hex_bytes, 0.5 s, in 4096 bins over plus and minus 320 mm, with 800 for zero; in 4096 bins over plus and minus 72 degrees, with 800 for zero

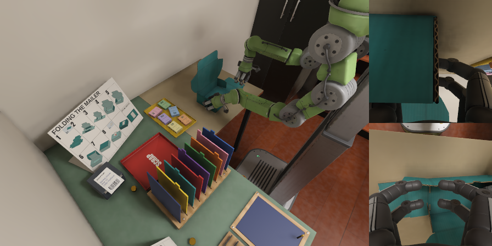R 367 798 1033, -10 98 -16, -64 -19 -75, 24, tips 19 -20 131, 18 20 130, -18 20 130, -18 -20 130. L 143 864 913, -55 67 50, -67 0 -74, 4, tips 18 10 130, 18 -10 130, -18 -10 130, -18 11 130. Base. Camera 1680, 0 76 65, 100 0 0

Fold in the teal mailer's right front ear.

8C37209717DE79F7FACEE8008008008008008008008008008008008007DA89C82C7FA8007FCFFF800800800800800800800800800800800800800800800
